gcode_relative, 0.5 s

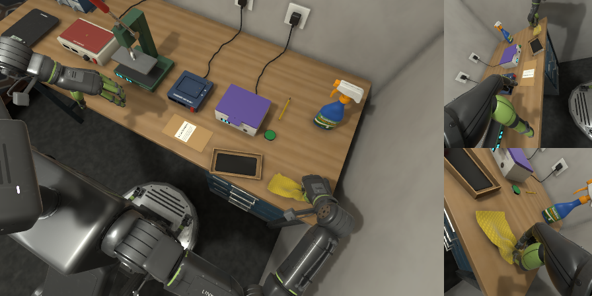R 405 -557 793, 7 -12 -99, 87 50 0, 0, tips 15 40 121, 17 54 121, 6 43 72, -10 40 64, -21 39 57. L 302 127 970, 1 -1 -100, -57 82 -2, 96, tips 15 12 123, 21 -106 124, 4 -106 125, -13 -107 122, -28 -104 102. Camera 143 -374 1545, 33 18 -93, 48 -88 0

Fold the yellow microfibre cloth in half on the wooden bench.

T1 G91 G1 X-4.0 Y-2.4 Z0.3
T1 M100 (thumb) -2.2 -14.3 9.4
T1 M100 (index) -3.0 13.4 9.8
T1 M100 (middle) 0.1 0.2 -3.8
T1 M100 (ring) 0.2 -0.2 -4.0
T1 M100 (little) -0.3 0.1 -2.5
